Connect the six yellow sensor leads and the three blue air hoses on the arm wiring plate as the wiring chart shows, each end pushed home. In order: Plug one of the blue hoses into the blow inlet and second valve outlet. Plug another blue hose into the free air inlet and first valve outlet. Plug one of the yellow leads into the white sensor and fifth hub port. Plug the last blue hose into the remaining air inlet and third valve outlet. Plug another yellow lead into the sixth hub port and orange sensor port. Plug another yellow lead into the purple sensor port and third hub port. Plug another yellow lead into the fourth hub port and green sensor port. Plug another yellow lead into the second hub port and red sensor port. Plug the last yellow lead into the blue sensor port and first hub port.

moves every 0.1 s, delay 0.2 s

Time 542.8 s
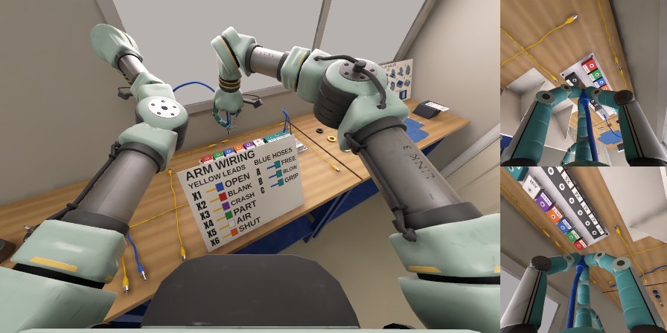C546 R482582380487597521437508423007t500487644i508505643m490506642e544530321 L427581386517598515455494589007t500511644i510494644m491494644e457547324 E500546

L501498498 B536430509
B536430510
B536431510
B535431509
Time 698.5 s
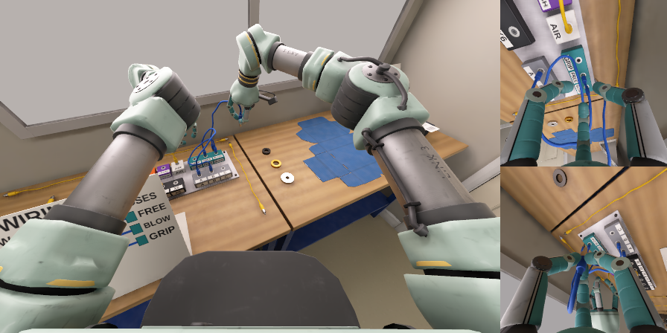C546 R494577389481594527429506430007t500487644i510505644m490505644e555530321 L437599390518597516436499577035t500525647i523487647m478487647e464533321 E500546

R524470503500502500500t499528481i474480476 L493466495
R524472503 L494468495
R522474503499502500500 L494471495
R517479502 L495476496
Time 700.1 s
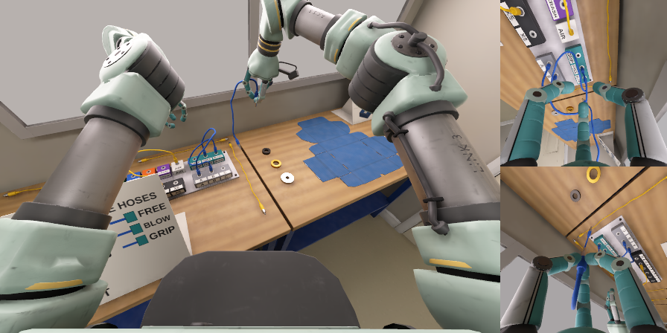C546 R507562392483595528425506434007t500487644i509505644m490506644e557521319 L433582388518597516436499577034t500525647i522488646m479487647e461524319 E500546

hold
hold
hold
hold
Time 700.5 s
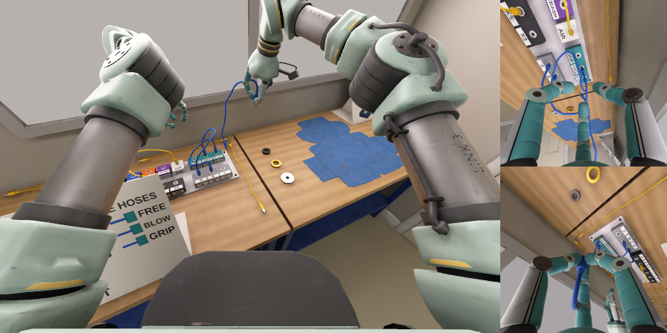C546 R507562392483595528425506434007t500487644i509505644m490506644e557522319 L433582388518597516436499577034t500525647i522488646m479487647e461524319 E500546

hold
hold
hold
hold
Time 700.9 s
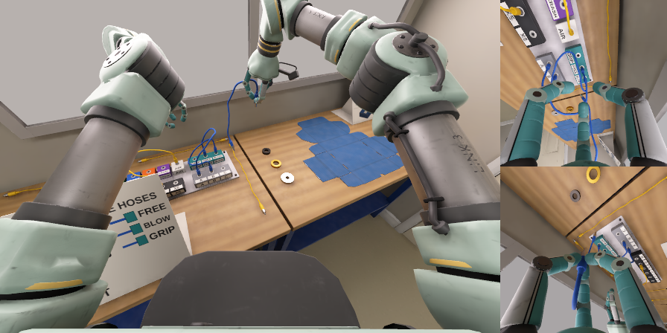C546 R507562392483595528425506434007t500487644i509505644m490506644e557522319 L433582388518597516436499577034t500525647i522488646m479487647e461524319 E500546

hold
hold
hold
hold
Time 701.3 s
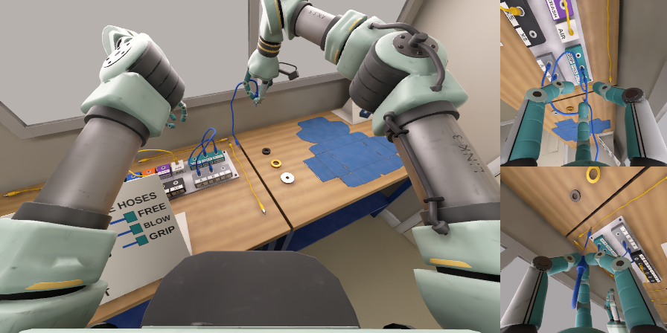C546 R507562392483595528425506434007t500487644i509505644m490506644e557522319 L433582388518597516436499577034t500525647i522488646m479487647e461524319 E500546

hold
hold
hold
hold
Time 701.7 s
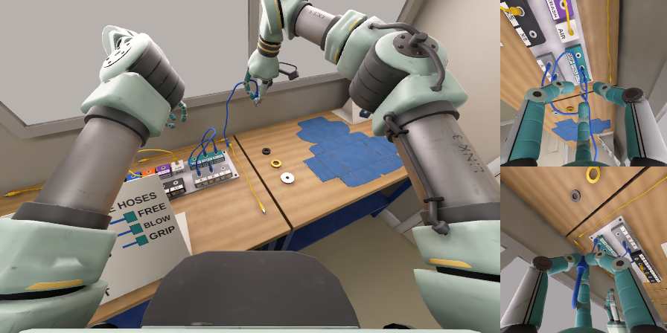C546 R507562392483595528425506434007t500487644i509505644m490506644e557522319 L433582388518597516436499577034t500525647i522488646m479487647e461524319 E500546

hold
hold
hold
hold
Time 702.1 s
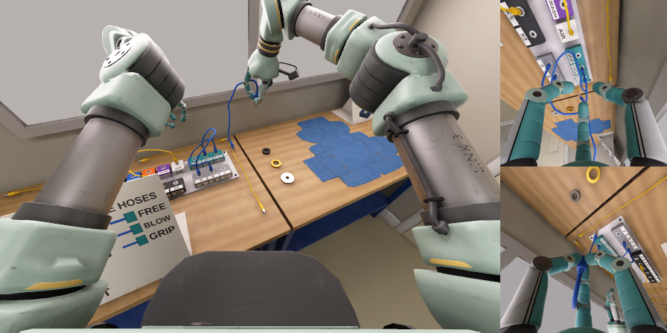C546 R507562392483595528425506434007t500487644i509505644m490506644e557522319 L433582388518597516436499577034t500525647i522488646m479487647e461524319 E500546

hold
hold
hold
hold
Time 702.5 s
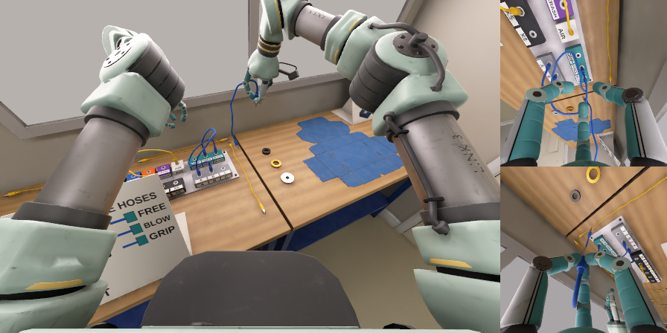C546 R507562392483595528425506434007t500487644i509505644m490506644e557522319 L433582388518597516436499577034t500525647i522488646m479487647e461524319 E500546

hold
hold
hold
hold
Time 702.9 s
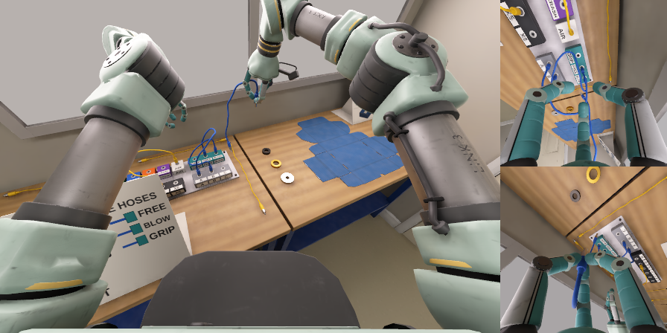C546 R507562392483595528425506434007t500487644i509505644m490506644e557522319 L433582388518597516436499577034t500525647i522488646m479487647e461524319 E500546

hold
hold
hold
hold
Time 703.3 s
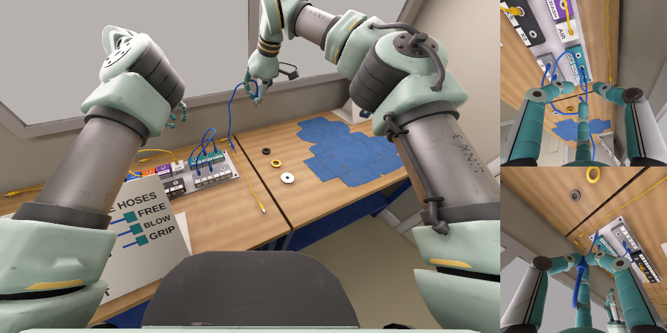C546 R507562392483595528425506434007t500487644i509505644m490506644e557522319 L433582388518597516436499577034t500525647i522488646m479487647e461524319 E500546

hold
hold
hold
hold
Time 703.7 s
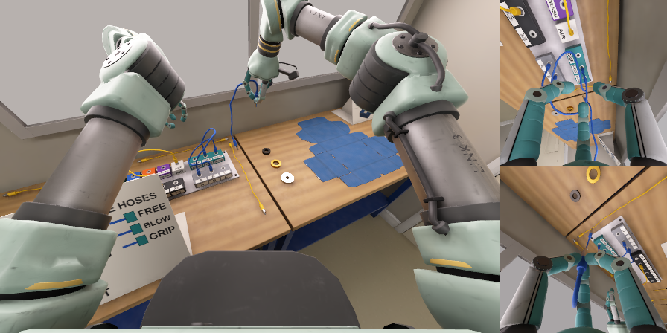C546 R507562392483595528425506434007t500487644i509505644m490506644e557522319 L433582388518597516436499577034t500525647i522488646m479487647e461524319 E500546

hold
hold
hold
hold
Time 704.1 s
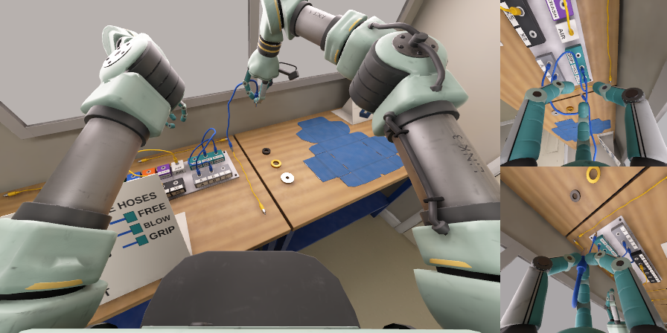C546 R507562392483595528425506434007t500487644i509505644m490506644e557522319 L433582388518597516436499577034t500525647i522488646m479487647e461524319 E500546

hold
hold
hold
hold
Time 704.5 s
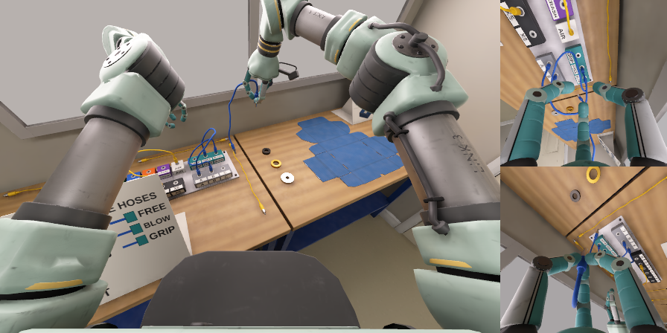C546 R507562392483595528425506434007t500487644i509505644m490506644e557522319 L433582388518597516436499577034t500525647i522488646m479487647e461524319 E500546

hold
hold
hold
hold
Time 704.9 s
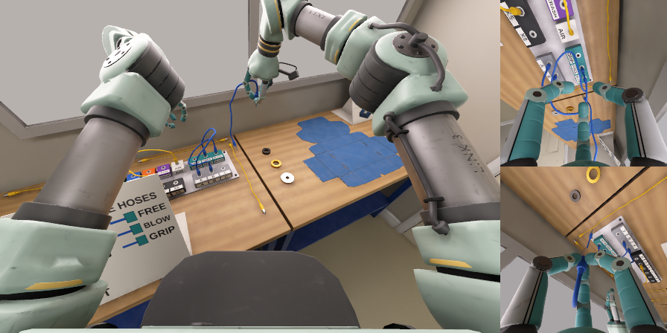C546 R507562392483595528425506434007t500487644i509505644m490506644e557522319 L433582388518597516436499577034t500525647i522488646m479487647e461524319 E500546

hold
hold
hold
hold
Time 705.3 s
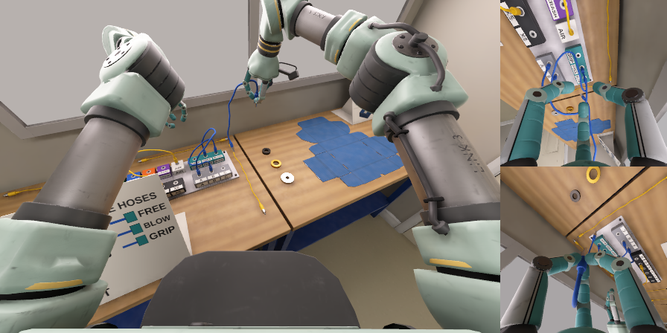C546 R507562392483595528425506434007t500487644i509505644m490506644e557522319 L433582388518597516436499577034t500525647i522488646m479487647e461524319 E500546

hold
hold
hold
hold
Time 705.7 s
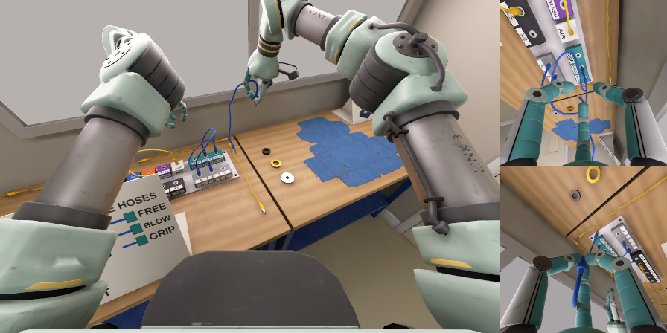C546 R507562392483595528425506434007t500487644i509505644m490506644e557522319 L433582388518597516436499577034t500525647i522488646m479487647e461524319 E500546

hold
hold
hold
hold
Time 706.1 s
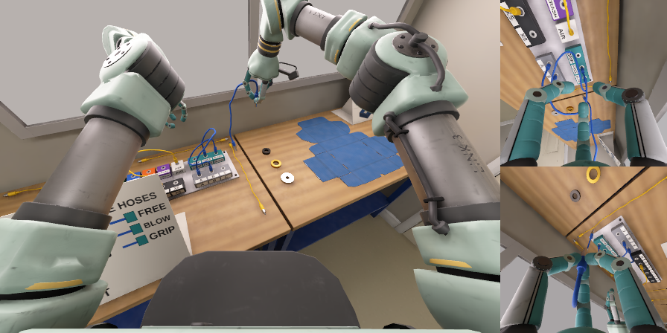C546 R507562392483595528425506434007t500487644i509505644m490506644e557522319 L433582388518597516436499577034t500525647i522488646m479487647e461524319 E500546

hold
hold
hold
R501497494499499499500 L502498496500502500500t500503500i502499500m498499500
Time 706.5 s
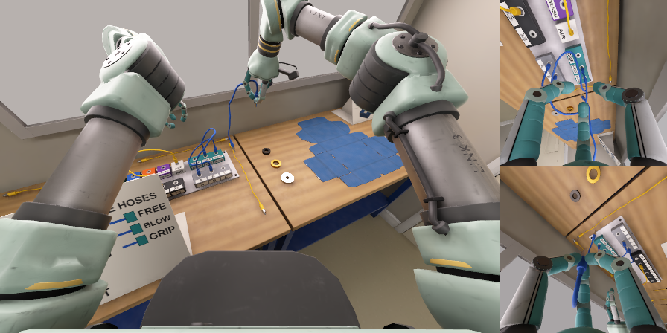C546 R507562392483595528425506434007t500487644i509505644m490506644e557522319 L433582388518597516436499577034t500525647i522488646m479487647e461524319 E500546

R503496491498497498500 L504496493501505499500t500506500i505497500m495498500
R505493484497494496500 L507494487502510498500
R508490478495490494500 L510492482503514497500e504485494
R511487471493487492500 L514489477504519495500
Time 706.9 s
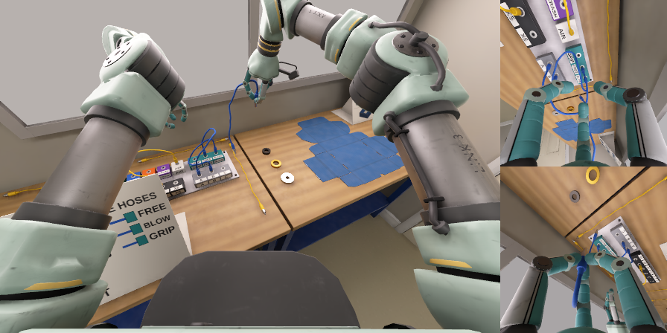C546 R508561390484595525427506432007t500487644i509505644m490506644e557521318 L434581387520597516439499580042t500530647i525486646m475486647e462523318 E500546

R512485467491485490500 L516488474505522495500
R513484464489483490500 L517487472506524494500
R513484463488483490500 L518487471506524494500
R512485465489484491500 L517488473506523494500
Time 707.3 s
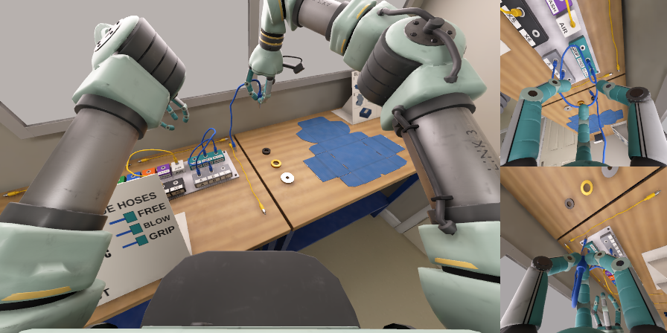C546 R511557381490598515438506422007t500488644i509505644m490506644e558515316 L438578380528595516458497591045t500531647i527485646m474485647e464515315 E500546

R511487469490486492500 L515489475506521495500
R508490475492489494500 L512491481505516496500
R506493481494492496500 L508493485504512497500
R504495488496495498500
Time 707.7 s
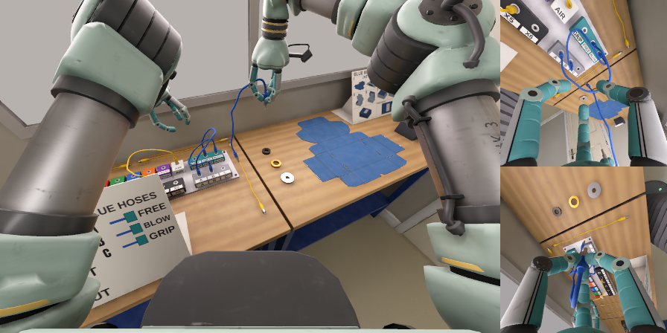C546 R514554373497600505451503413007t500488644i509505644m490506644e557510314 L443575374536592515477494597045t500531647i527485646m474485647e466507310 E500546

hold
hold
L501499498
hold
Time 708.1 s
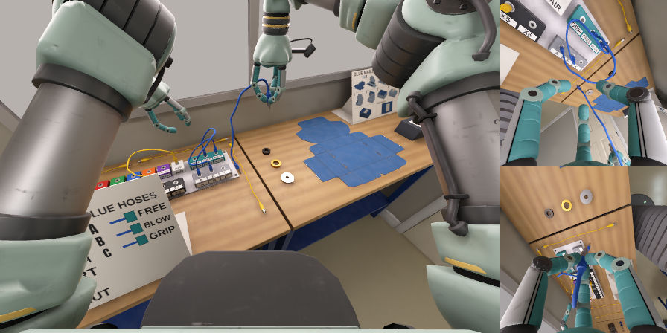C546 R516553369500600500456500410007t500488644i509505644m490506644e557509313 L444574371539591514485491598045t500531647i527485646m474485647e466506309 E500546

hold
hold
B497500499
B486501497
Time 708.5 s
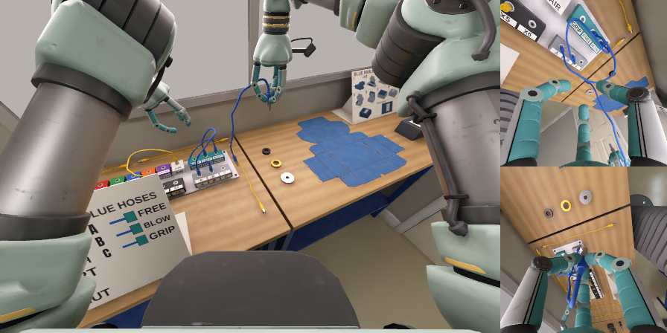C546 R516552369500600500456500410007t500488644i509505644m490506644e557509313 L444574371539591514485491598045t500531647i527485646m474485647e466506309 E500546

B470502494
B455502491
B446503489
R501496489 B444503488
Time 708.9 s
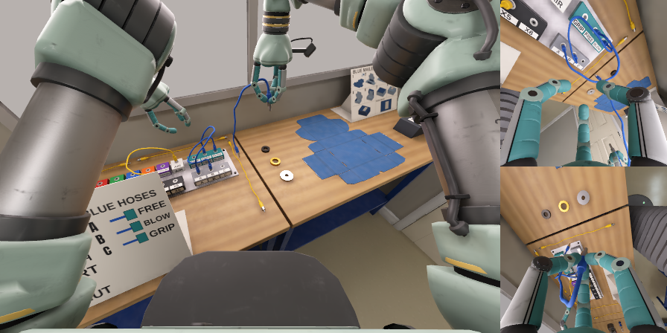C547 R516553368500600499456499410007t500487644i509505644m490506644e558508309 L444575369539591513485492599045t500531647i527485646m474485647e467504305 E500546

B449503489
B459502491
B475501495
hold
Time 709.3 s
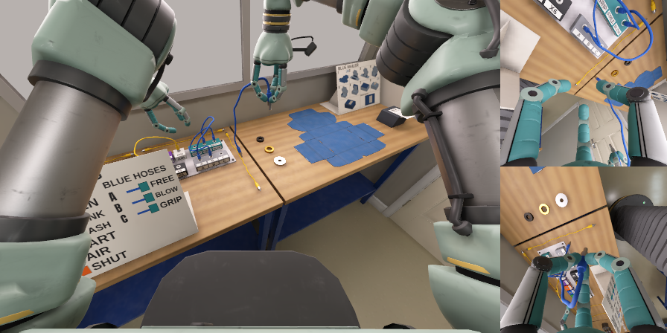C546 R516551370499600501456501410007t500488644i509505644m490506644e557509315 L444573372539591515485490598045t500531647i527485646m474485647e466506311 E500546

hold
hold
hold
hold
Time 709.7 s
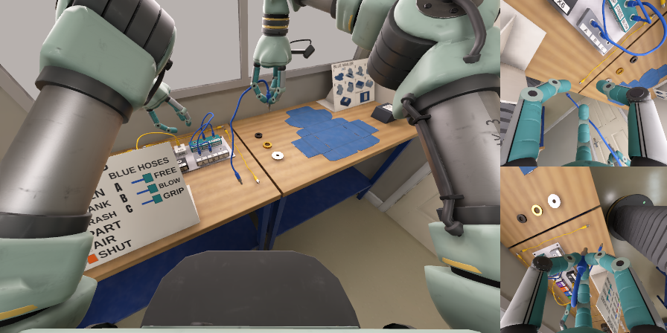C546 R516554370500600499456499410007t500488644i509505644m490506644e556510313 L444575372539591513485492599045t500531647i527485646m474485647e466506309 E500546

hold
hold
hold
hold
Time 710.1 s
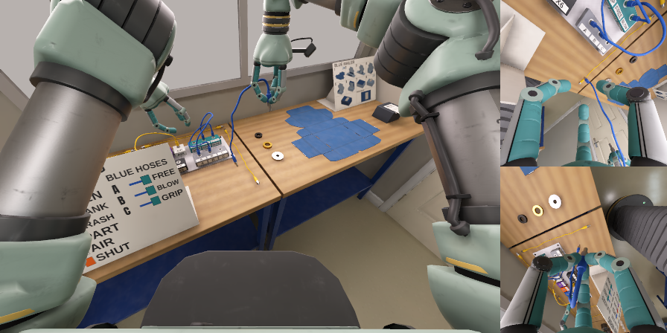C546 R516552369500600500456500410007t500488644i509505644m490506644e557509314 L444574371539591514485491598045t500531647i527485646m474485647e466505310 E500546

hold
hold
hold
R501498496
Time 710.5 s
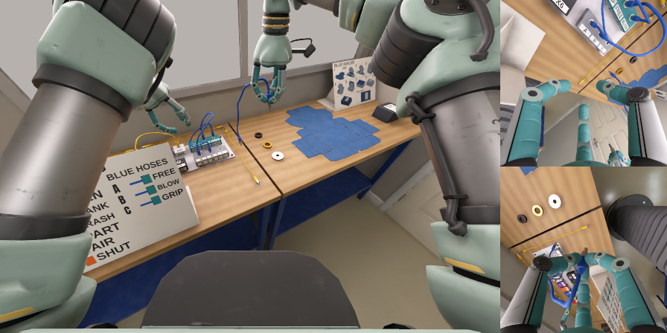C546 R516553369500600500456499410007t500488644i509505644m490506644e557509313 L444574371539591514485492598045t500531647i527485646m474485647e466506309 E500546

L500499498
L500503499
R500502499 L500508500
R500503498 L500516499
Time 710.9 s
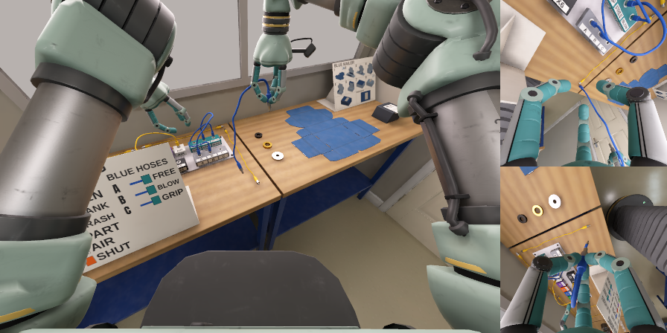C546 R516553369500600500456500410007t500488644i509505644m490506644e557509314 L444574371539591514485491598045t500531647i527485646m474485647e466506310 E500546

R500505497 L501523498
R501505497 L501530498
R501506497 L501534498
R501507497 L501537498
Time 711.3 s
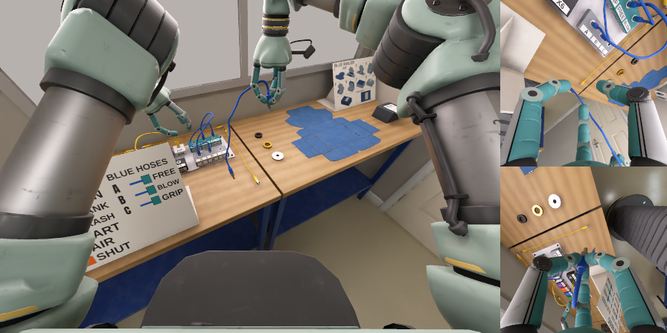C546 R516554369500600500456500410007t500488644i509505644m490506644e558510314 L444579371539591514485492598045t500531647i527485646m474485647e467509311 E500546

R501507498 L501537498
R501507498 L502536499
R501508498 L504533500
R501509497 L510528502
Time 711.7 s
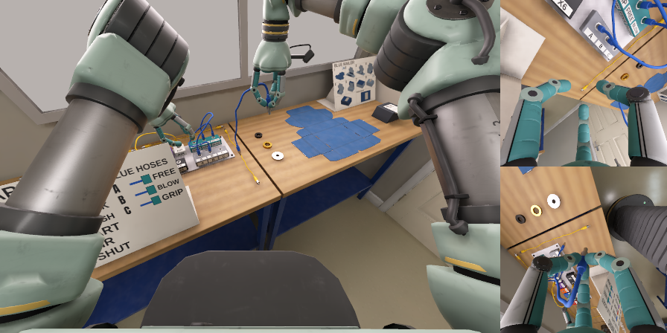C546 R516556369500600500456500410007t500488644i509505644m490506644e559511314 L444591371539591514485492598045t500531647i527485646m474485647e468515314 E500546

R501510497 L516523503
R501510498 L521518505
R501511498 L525515507
R500512498 L527513508
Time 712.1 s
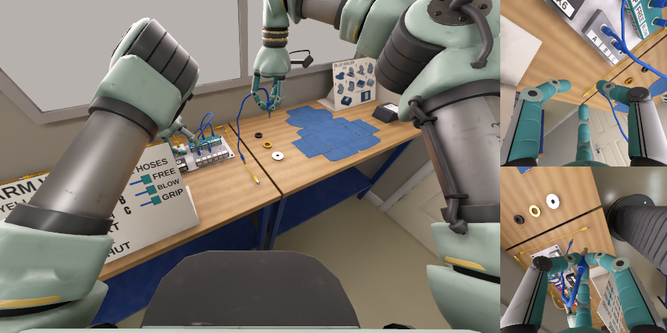C546 R516560369500600500456500410007t500488644i509505644m490506644e561512315 L448601372539591514485492598045t500531647i527485646m474485647e470520316 E500546

R500513498 L528513508
R500513498 L527512508
R501512498 L527512508
R500512498 L527512508
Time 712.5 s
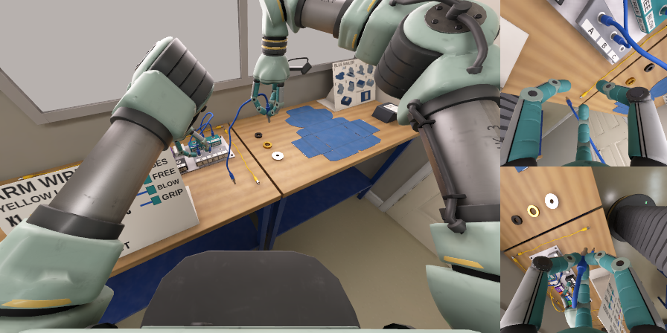C546 R516563369500600500456500410007t500488644i509505644m490506644e563515316 L456605375539591514485492598045t500531647i527485646m474485647e475525316 E500546

R500512498 L528512509e509515501
R500512498 L528512508e505510501
R500512498 L528512508e502508502
R500512498 L526511508e499506502
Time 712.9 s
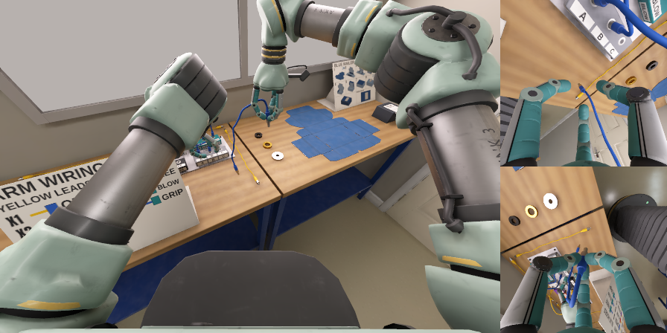C546 R516568369500600500456500410007t500488644i509505644m490506644e564517317 L464609378539591514485492598045t500531647i527485646m474485647e479529315 E500546

R500511498 L524510507e498505502
R500509498 L520508506
R500506498 L514505504
L509502502
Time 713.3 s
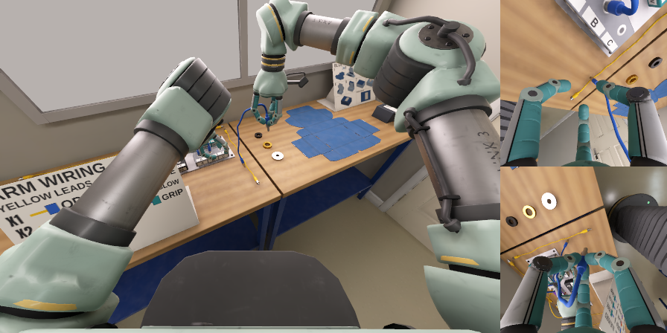C546 R516572369500600500456500410007t500488644i509505644m490506644e565519318 L472613381539591514485492598045t500531647i527485646m474485647e480529315 E500546

hold
hold
hold
hold
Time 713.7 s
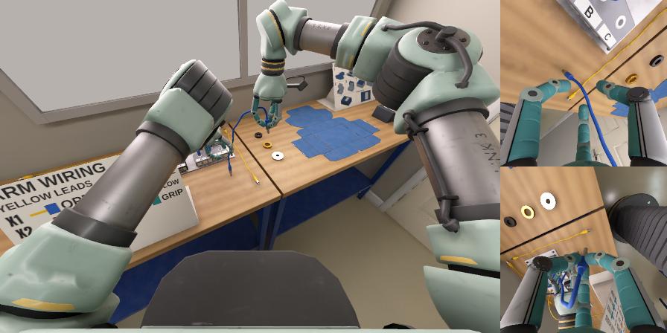C546 R516573369499600500456500410007t500488644i509505644m490506644e565520318 L475614382539591514485492598045t500531647i527485646m474485647e480530315 E500546

hold
hold
R499499499 L498499499
hold
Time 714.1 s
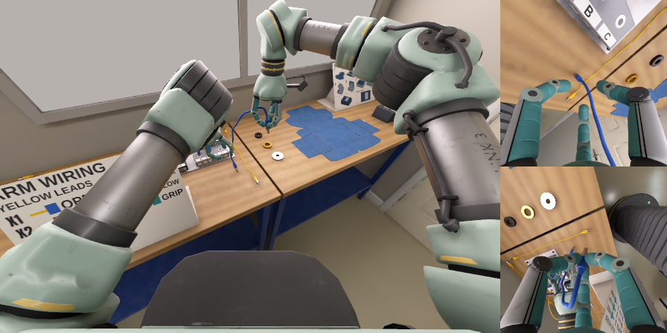C546 R516573369499600500456500410007t500488644i509505644m490506644e565520318 L475614382539591514485491598045t500531647i527485646m474485647e480530315 E500546

hold
hold
hold
hold
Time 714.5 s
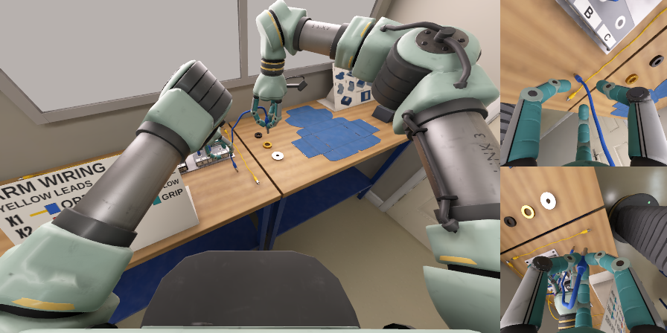C546 R516573369499600500456500410007t500488644i509505644m490506644e565520318 L475614382539591514485491598045t500531647i527485646m474485647e480530315 E500546

Le493500503
Le489496503
Le486493503
L500498495
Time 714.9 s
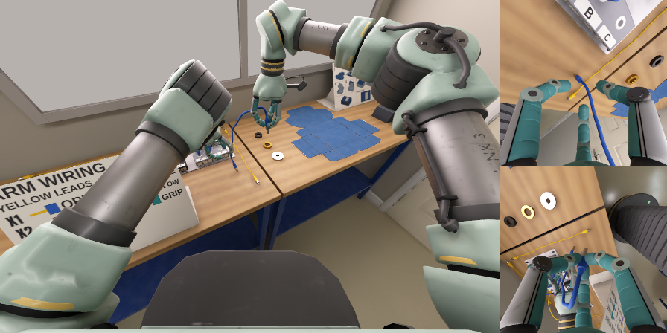C546 R516573369499600500456500410007t500488644i509505644m490506644e565520318 L474615382539591514485491598045t500531647i527485646m474485647e479529316 E500546

L499498490
L498498481
R500498498 L498498475
L498499477
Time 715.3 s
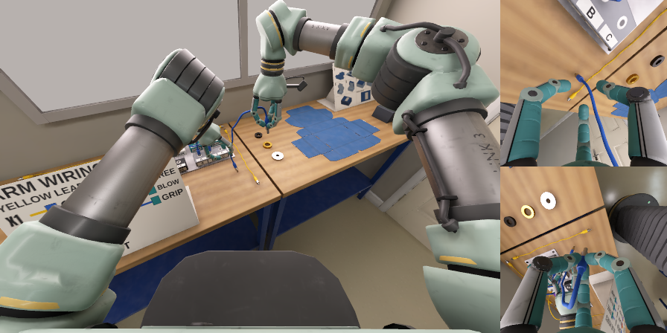C546 R516573369499600500456500410007t500488644i509505644m490506644e565520318 L474614380539591514485491598045t500531647i527485646m474485647e478526315 E500546

hold
hold
hold
hold
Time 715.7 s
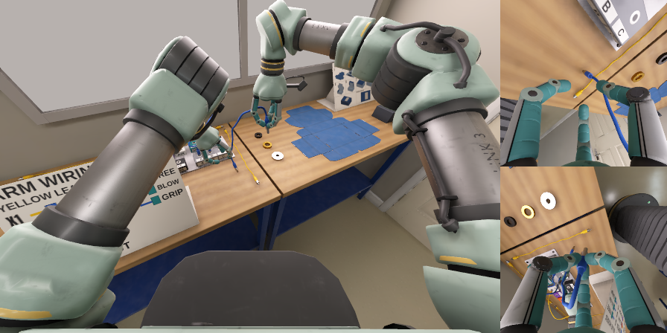C546 R516573369499600500456500410007t500488644i509505644m490506644e565520318 L474614375539591514485491598045t500531647i527485646m474485647e480523313 E500546

hold
L500499498
L502502499498498499500
L504507502496495498500
L508514506492490497500
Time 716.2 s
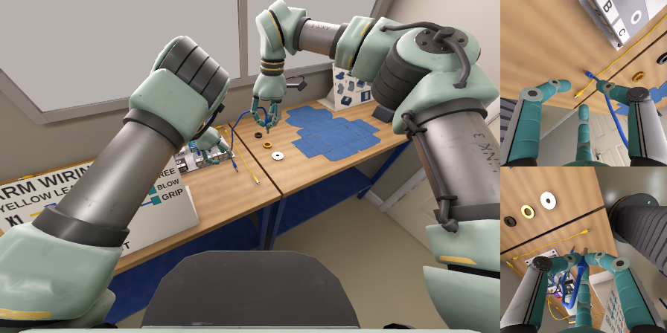C546 R516573369499600500456500410007t500488644i509505644m490506644e565520318 L474615375539591514484492598045t500531647i527485646m474485647e480523313 E500546

L512521509488486496500
L515526511485483496500
L517529511484481496500
L517530509485483497500
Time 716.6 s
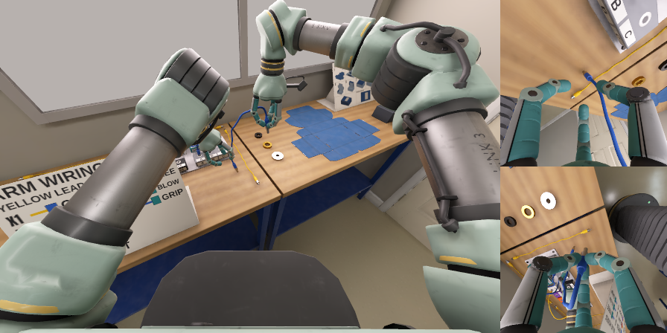C546 R516573369499600500456500410007t500488644i509505644m490506644e565520318 L477619377540591510474501597045t500531647i527485646m474485647e479531316 E500546

L516529507488486498500
L514526505492491499500
L511523503t500496500i497502500m504502500
L508516501t500488500i490506500m510506500
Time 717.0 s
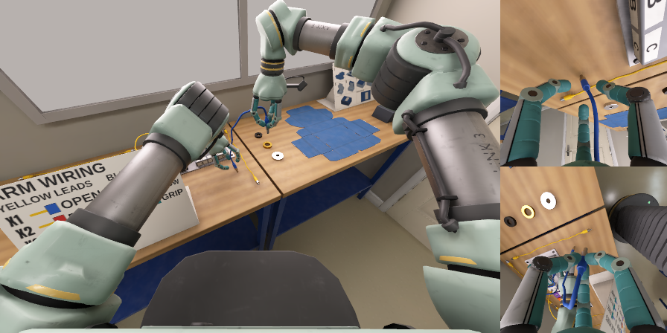C546 R516573369499600500456500410007t500488644i509505644m490506644e565520318 L482629380542591503458517589045t500531647i527485646m474485647e477543319 E500546

L504510500t500491500i492504500m507504500
L502503499t500492497i489506496m511506496
Lt500497500i497501500m503501500
L500499498t500493497i491505496m509505496
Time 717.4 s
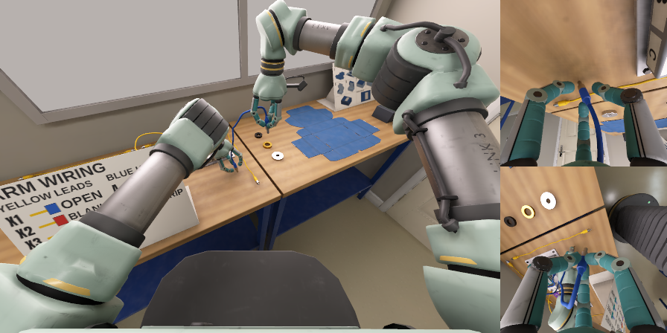C546 R516573369499600500456500410007t500488644i509505644m490506644e565520318 L484634381542591502456519588027t500521647i519489647m481489647e477547319 E500546

Lt500483492i480512488m520512488
Lt500498500i497502499m503502499
Lt500493497i491505495m509505495
Lt500492496i490506494m511506494
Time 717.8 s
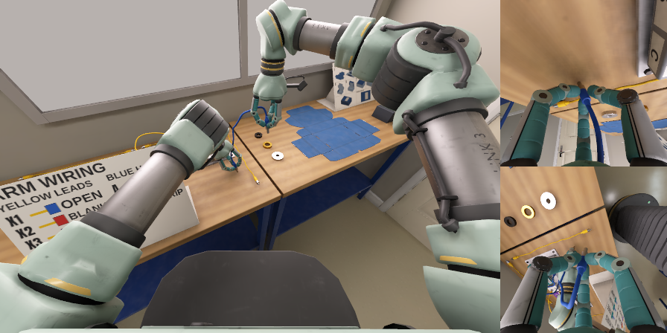C546 R516573369499600500456500410007t500488644i509505644m490506644e565520318 L484634381542591502456519588009t500514644i510494643m490494643e477547319 E500546

Lt500489495i487508493m514508492
Lt500483491i480512486m521512486
Lt500482490i479512485m521513485
Lt500483491i480511486
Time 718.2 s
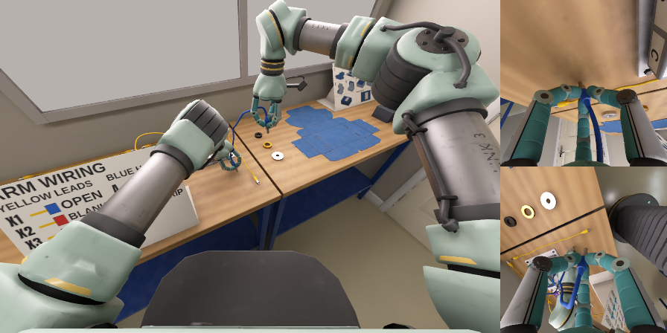C546 R516573369499600500456500410007t500488644i509505644m490506644e565520318 L484635381542591502456519588008t500514644i510494643m490494643e477547319 E500546

Lt500480489i477513483m523514482
Lt500475484i471516476m529517475
Lt500474483i470517474m530518473
hold
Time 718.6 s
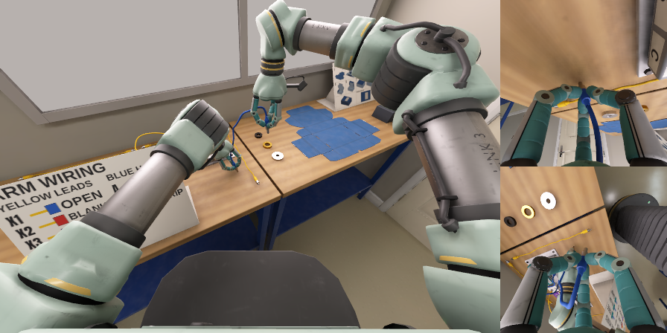C546 R516573369499600500456500410007t500488644i509505644m490506644e565520318 L484634381542591502456519588007t500513644i510494643m491494643e477547319 E500546

hold
hold
hold
hold
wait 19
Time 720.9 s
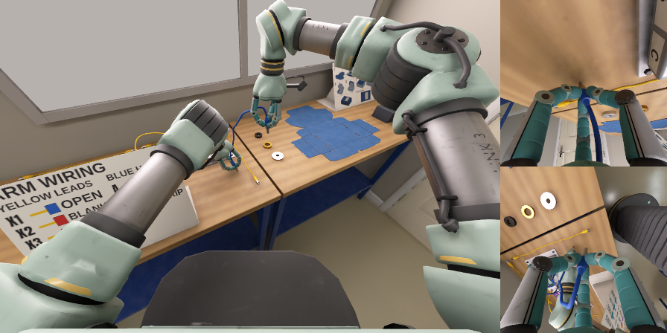C546 R516573369499600500456500410007t500488644i509505644m490506644e565520318 L484634381542591502456519588007t500513644i510494643m491494643e477547319 E500546

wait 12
R501499498 L498493499e493499502
R503499497 L497486499
R506499496 L493474501
R509500494 L490462502
R512500493 L487450503
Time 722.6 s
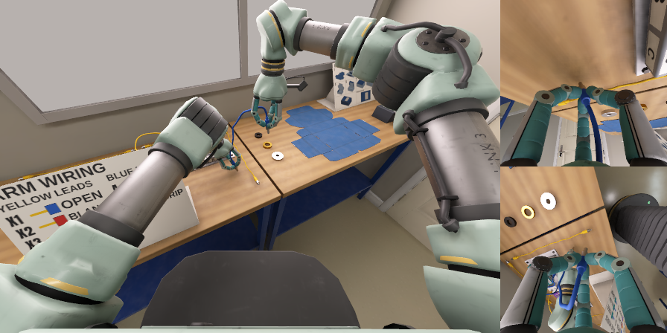C546 R517573369499600500456500410007t500488644i509505644m490506644e566520318 L483630381542591502456519588007t500513644i510494643m491494643e477545319 E500546

R514500492 L485442503
R515500492 L485441503
R514501493 L486446503e491482499
R511500494500500499500 L489457502
